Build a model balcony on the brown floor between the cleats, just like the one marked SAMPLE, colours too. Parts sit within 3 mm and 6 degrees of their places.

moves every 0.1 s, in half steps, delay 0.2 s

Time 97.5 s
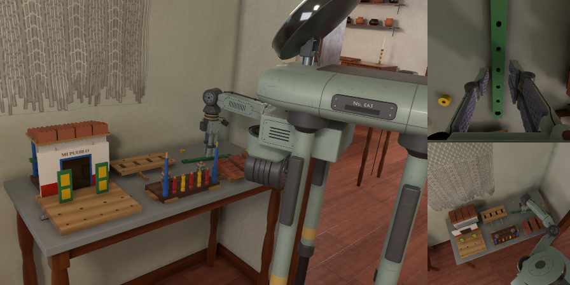C519 R509643631500600500548500412033e583591580

hold
hold
R500500500500502500467
hold
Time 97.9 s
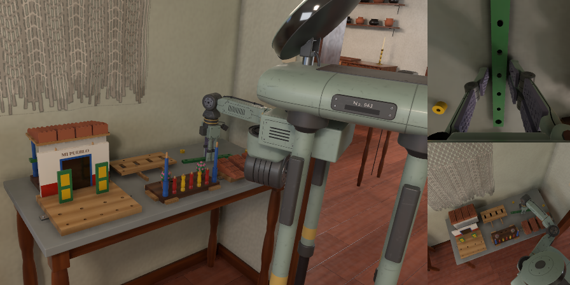C519 R509648632500600500548500412033e583594580

hold
hold
hold
hold
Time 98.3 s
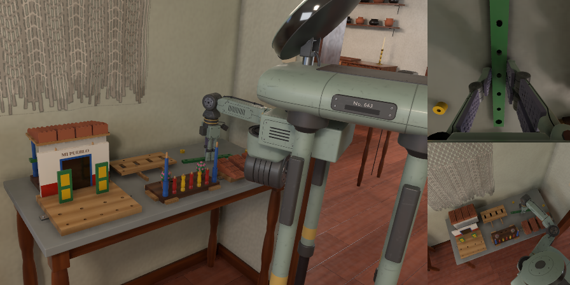C519 R509648632500600500547500412022e583594580

hold
hold
R499474489500498500500
R497448476e508472494
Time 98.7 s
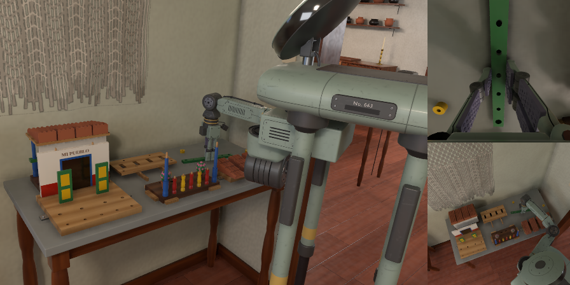C519 R509648632500600500547500412021e583594580

R492430452502496501500e514456489
R487426431500494500500
R486428416498494499500
R483426409498494499500
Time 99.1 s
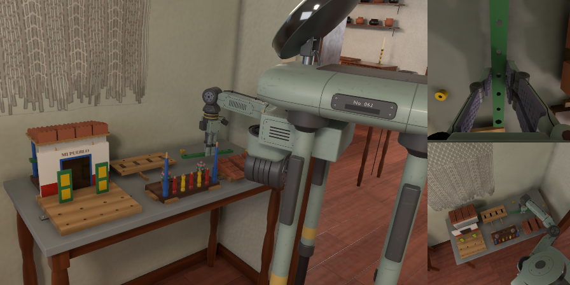C519 R508639627499600500549501413021e584589579

R485430406498492499500e510460486
R484432407498492499500e506458487
R483432405498494499500e501462490
R483434405498494499500e497462491
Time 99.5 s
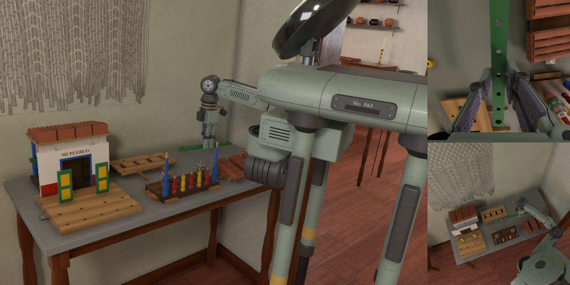C519 R505626611500600501552501415021e588581576

R483436405498494499500e495460490
R483438405498492499500e490460491
R481440402498492501500e486460492
R479444396498492501500e481460492
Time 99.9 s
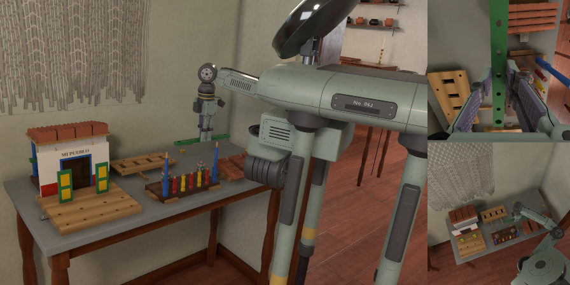C519 R502610589500600501557501418021e588573574

R480452394498494499500e478458491
R480462394496494499500e468474501
R481480398496494499500
R482498407498494499500e464498514
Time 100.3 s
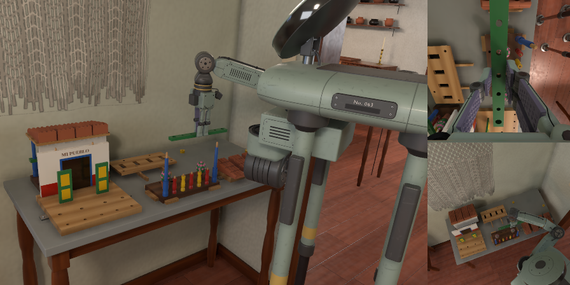C519 R498599568500600501561501421021e585564571

R487514433e473506515
R492522464498498501500
R498516487
R499506496
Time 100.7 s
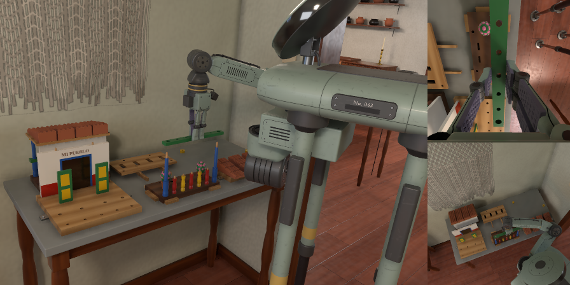C519 R495598550500600501564501423021e578562573

hold
hold
R500510500
R500520500
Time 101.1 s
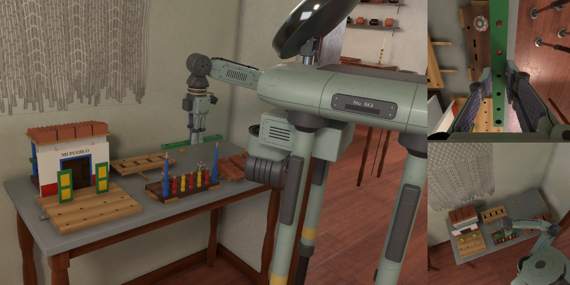C519 R494600548500600500564500423021e578564574

R500522500
R500518500
R500520500
R500526500
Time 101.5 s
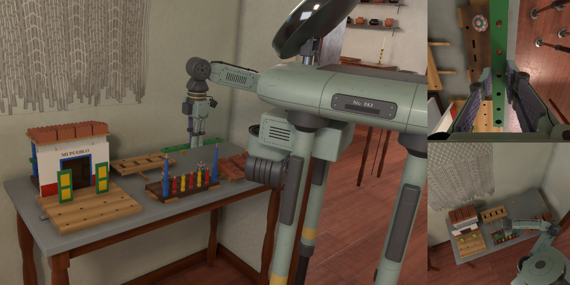C519 R494603548500600500564500423021e578565575

R500528500
R500524500e504504499
R500514500
hold
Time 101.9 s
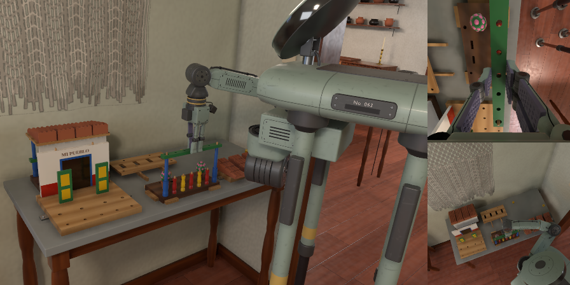C519 R494609548500600500564500423021e578568576

hold
hold
R500520500
R500540500
R500558500
